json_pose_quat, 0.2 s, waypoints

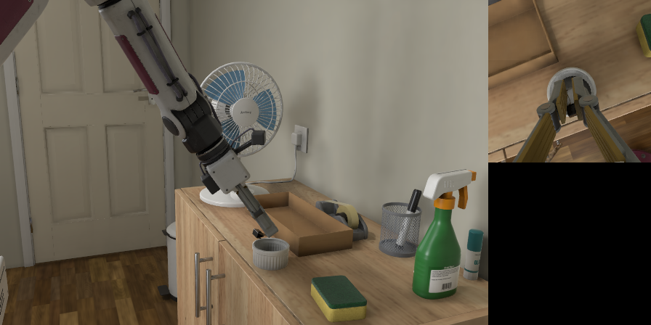R 121 -583 82, -10 -56 -82, -98 18 0, 9. Camera -660 -223 409, 91 -36 -22, -36 -93 1
{"arm": {"position": [0.121, -0.583, 0.082], "rotation": [0.230, 0.611, -0.733, 0.192], "gripper": 0.009}}

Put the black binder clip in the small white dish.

{"arm": {"position": [0.121, -0.590, 0.059], "rotation": [0.230, 0.610, -0.733, 0.192], "gripper": 0.000}}
